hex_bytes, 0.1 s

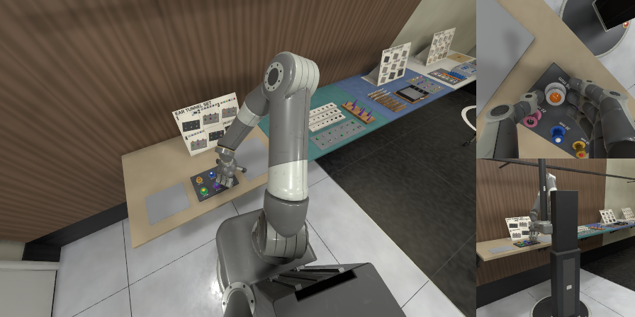R -53 826 442, 0 100 0, -40 0 -92, 43, tips 0 -34 176, 30 32 178, 0 32 178, -30 32 178. Base. Camera 871, 0 82 57, 100 0 0

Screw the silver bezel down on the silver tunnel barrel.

7FD7FA801800800853C4E80081F7FF8007E08008007E68008007E6800800800800
